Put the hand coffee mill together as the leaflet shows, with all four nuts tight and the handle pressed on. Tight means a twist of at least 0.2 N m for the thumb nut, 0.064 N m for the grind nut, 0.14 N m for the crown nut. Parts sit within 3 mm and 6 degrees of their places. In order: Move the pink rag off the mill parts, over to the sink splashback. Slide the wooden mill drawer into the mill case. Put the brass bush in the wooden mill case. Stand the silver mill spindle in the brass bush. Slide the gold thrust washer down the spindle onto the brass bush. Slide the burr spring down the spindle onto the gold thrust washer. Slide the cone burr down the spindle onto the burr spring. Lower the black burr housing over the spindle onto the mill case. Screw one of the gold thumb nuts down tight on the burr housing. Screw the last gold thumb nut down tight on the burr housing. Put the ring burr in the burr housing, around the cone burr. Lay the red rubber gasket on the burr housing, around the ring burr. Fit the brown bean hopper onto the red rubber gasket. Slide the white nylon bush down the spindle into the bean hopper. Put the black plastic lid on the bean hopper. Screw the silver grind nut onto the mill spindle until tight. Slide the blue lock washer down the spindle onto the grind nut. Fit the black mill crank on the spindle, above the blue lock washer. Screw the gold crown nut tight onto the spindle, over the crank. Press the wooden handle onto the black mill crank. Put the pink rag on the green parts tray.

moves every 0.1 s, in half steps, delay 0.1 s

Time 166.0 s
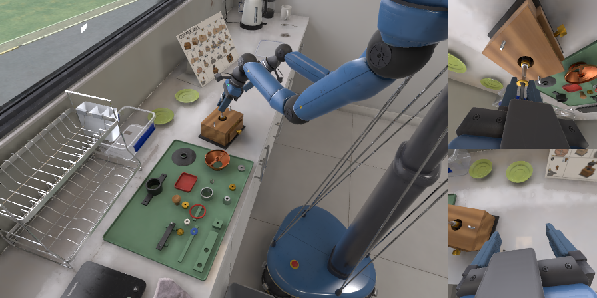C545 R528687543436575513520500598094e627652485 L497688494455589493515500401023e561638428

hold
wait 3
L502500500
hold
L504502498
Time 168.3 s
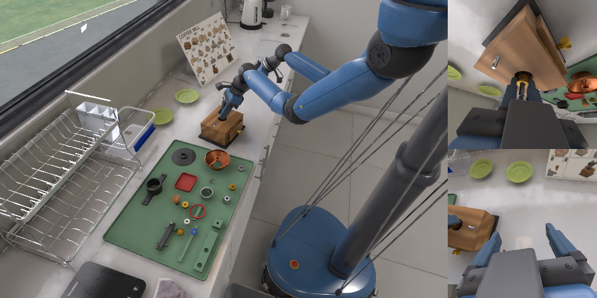C545 R528687543436575513520500598094e627652485 L498698494455589493515500401023e561638428

hold
hold
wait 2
L502502498
hold
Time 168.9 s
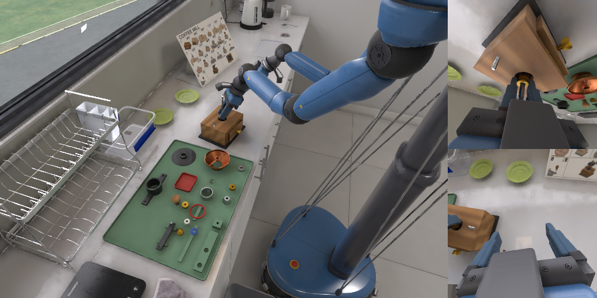C545 R528687543436575513520500598094e627652485 L498699494455589493515500401023e561638428

hold
hold
L500502498500500500514
L500502498500500498512
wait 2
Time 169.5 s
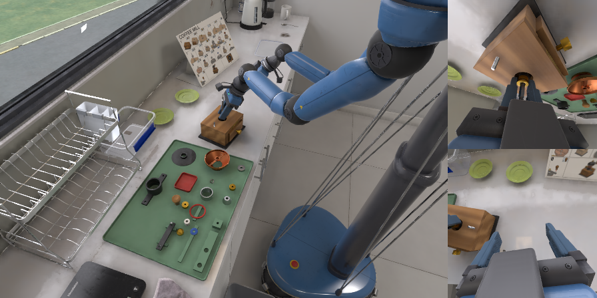C545 R528687543436575513520500598094e627652485 L498699494455589493515500401030e561638428

hold
hold
L500498500
hold
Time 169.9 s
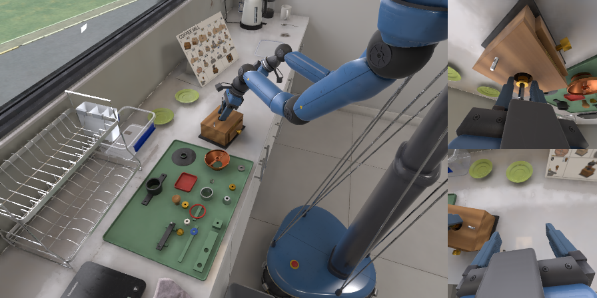C545 R528687543436575513520500598094e627652485 L498699494455589493515500401035e561638428

L504492500
L508484501
L516472502
L522458503
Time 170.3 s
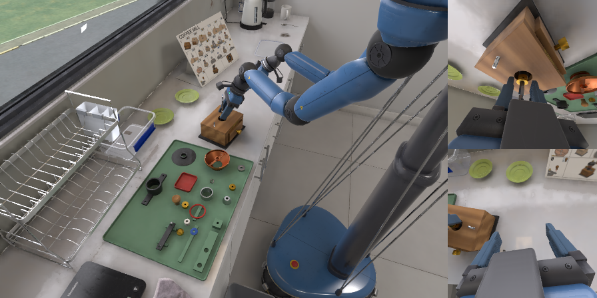C545 R528687543436575513520500598094e627652485 L500695494455589493515500401035e562639427

L526452503
L526452501
L525452493500496500500
L524456481500492500500
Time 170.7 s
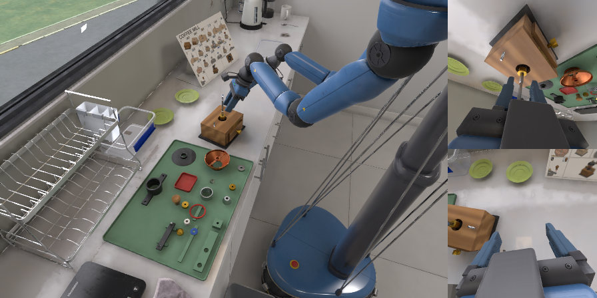C545 R528687543436575513520500598094e627652485 L505686495455589493516500401035e564640427

L517472458498486500500
L507494426498478502500
L499510409500472502500
L495516405500470500500
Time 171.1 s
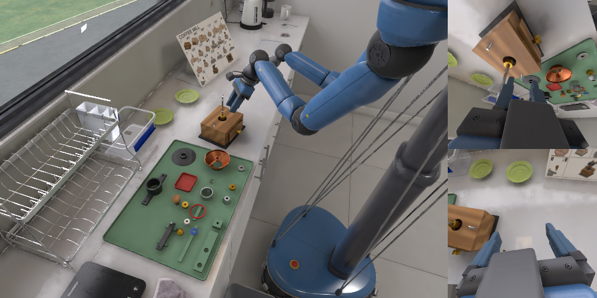C545 R528687543436575513520500598094e627652485 L508682483456589487528500404035e567643421

L493518405498470500503
L491522406498468500500
L485526410498466500500
L480526415498466500500
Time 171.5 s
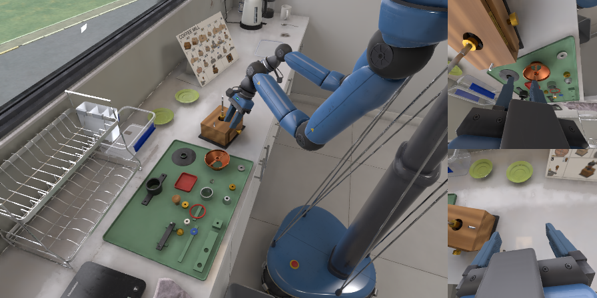C545 R528687543436575513520500598094e627652485 L506686462460589477550500413035e570649410

L474528416498466500494
L469528420500466502500
L467530421498466502493
L467530423498466500500
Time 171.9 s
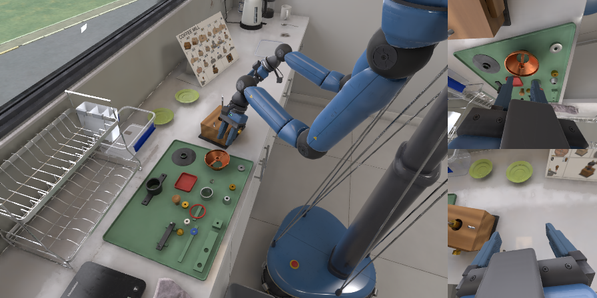C545 R528687543436575513520500598094e627652485 L500693444467589467571500429038e569651402

L467530423500466500500
L469532424500466502500
L471534426498466502500
L470538430498468502500
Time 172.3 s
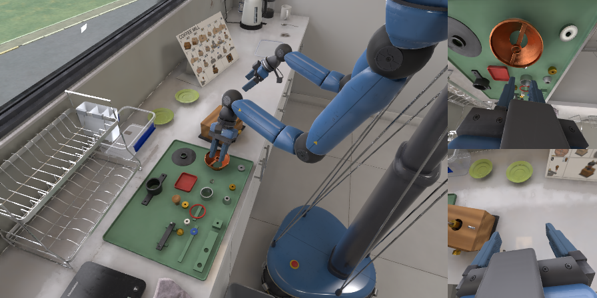C545 R528687543436575513520500598094e627652485 L493700427477588459587500450031e567651399

L476538445498476502497
L488536466500486500500
L496536485500492500500
L499536494
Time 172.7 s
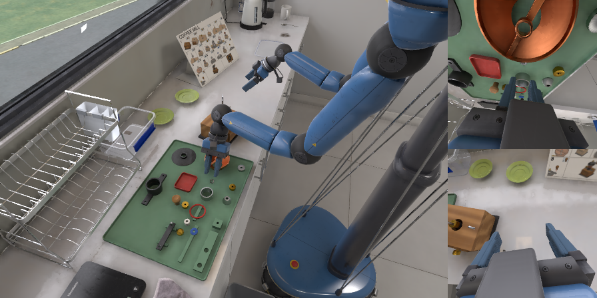C545 R528687543436575513520500598094e627652485 L489709417484588455594499465028e563651397

L500532498
L502526500
L502516500
hold
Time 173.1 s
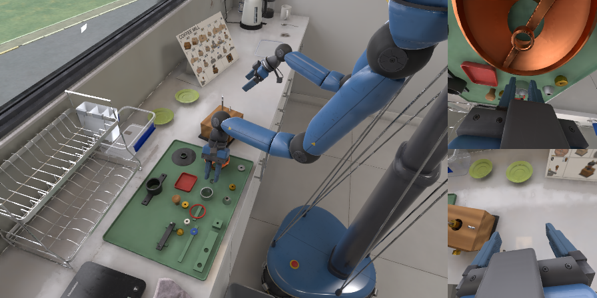C545 R528687543436575513520500598094e627652485 L489715417484588455594499466028e563650397

hold
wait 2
L500504502
L500510504500500500503
L499516506
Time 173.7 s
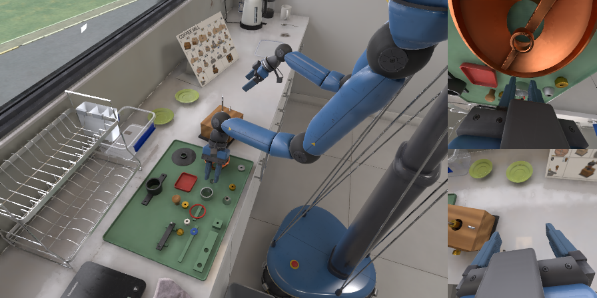C545 R528687543436575513520500598094e627652485 L489716417484588455594500465028e563650397

L497520506500502500500
L497516506
L500510502502500502496
L500506500
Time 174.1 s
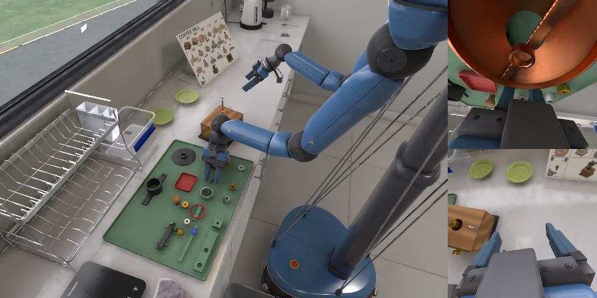C545 R528687543436575513520500598094e627652485 L488719418484588455594499465031e561650399

L502504498500500500500
hold
hold
L500502500500500500474
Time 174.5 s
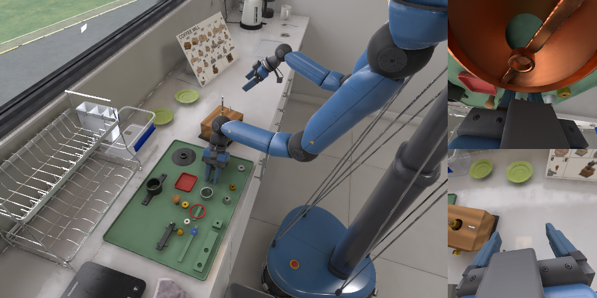C545 R528687543436575513520500598094e627652485 L488720418483588456594500465027e562650399

hold
hold
hold
hold
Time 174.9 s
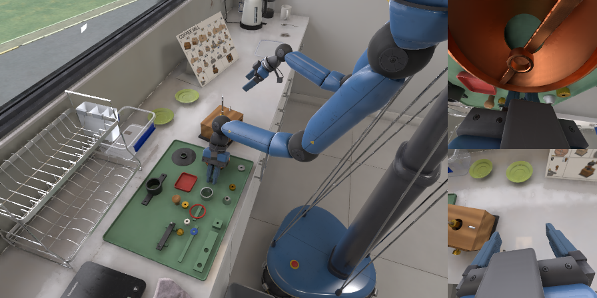C545 R528687543436575513520500598094e627652485 L489720418483588455594500465015e562650399

hold
L498494500
L498486498
L498476496
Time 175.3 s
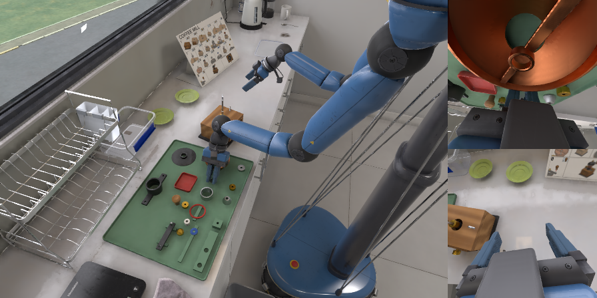C545 R528687543436575513520500598094e627652485 L489719418483588456594500465015e562650398

L498468496
L500464496
L502464498
L502464502500502500500
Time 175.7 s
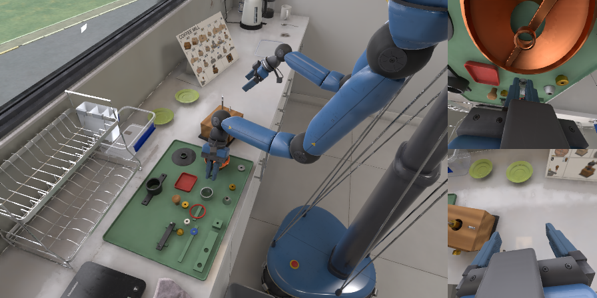C545 R528687543436575513520500598094e627652485 L488712417483588456594500465015e563651397

L501462508500506500500
L503450529500514500500
L506438549498524500500
L507434561498530500500
